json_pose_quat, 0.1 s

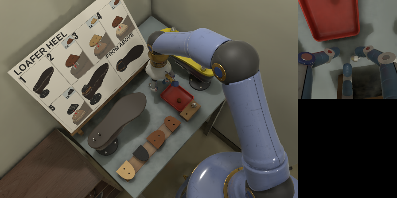R 547 -120 44, 0 5 -100, 63 78 4, 31, tips 0 -24 147, 21 12 147, -20 12 146. Base. Camera 206 227 1008, 30 -26 -92, -74 -68 -5
{"arm": {"position": [0.547, -0.120, 0.044], "rotation": [0.009, -0.334, -0.942, -0.024], "gripper": 0.031, "thumb": [0.000, -0.024, 0.147], "index": [0.021, 0.012, 0.147], "middle": [-0.020, 0.012, 0.146]}, "base": [0.000, 0.000, 0.000]}

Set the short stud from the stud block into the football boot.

{"arm": {"position": [0.548, -0.117, 0.045], "rotation": [0.013, -0.394, -0.918, -0.042], "middle": [-0.020, 0.012, 0.147]}}
